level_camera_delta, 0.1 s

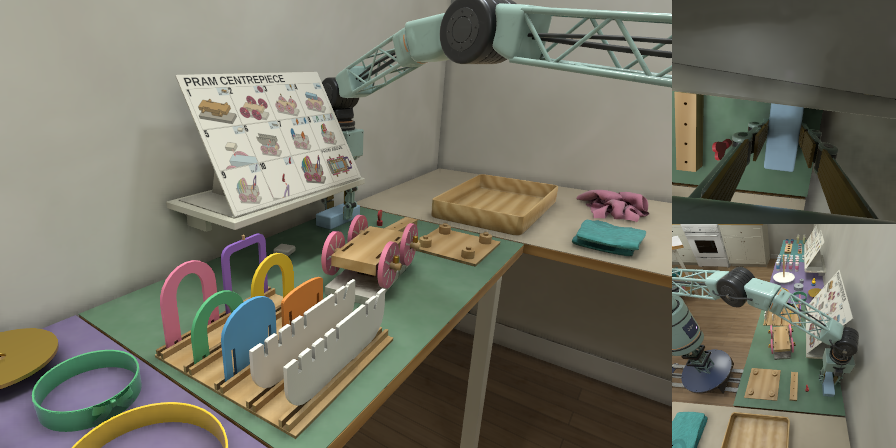R 10 421 1301, 0 100 0, -79 0 61, 57. Base. Camera 462, 0 34 94, 100 0 0

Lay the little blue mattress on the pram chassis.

R501493500500500500492
